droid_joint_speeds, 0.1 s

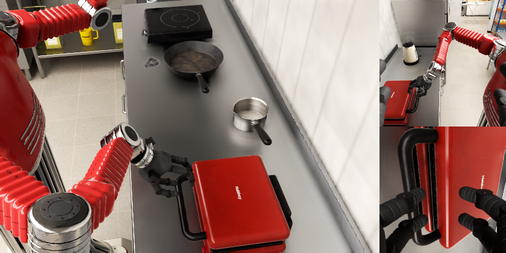R joints 97 50 -114 129 -139 70 -88, 507 -199 1076, 62 0 -79, 79 1 62, 38, tips 18 -27 147, 18 27 147, -18 27 147, -18 -27 147. L joints 68 42 -1 115 -53 86 -95, 325 169 1534, 0 -97 -24, -100 0 -3, 126, tips 18 74 147, 18 -74 147, -18 -74 147, -18 74 147. Torso joints 580. Camera 431 -860 1909, 11 72 -68, 99 -15 0

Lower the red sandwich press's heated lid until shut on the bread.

[0.08, -0.09, 0.08, -0.10, 0.18, 0.02, -0.07, 0.70, 0.000, 0.000, 0.000, 0.000, 0.000, 0.000, 0.000, 0.000, 0.000, 0.000, 0.000, 0.000, 0.00, 0.00, 0.00, 0.00, 0.00, 0.00, 0.00, 0.00, 0.000, 0.000, 0.000, 0.000, 0.000, 0.000, 0.000, 0.000, 0.000, 0.000, 0.000, 0.000, 0.000]
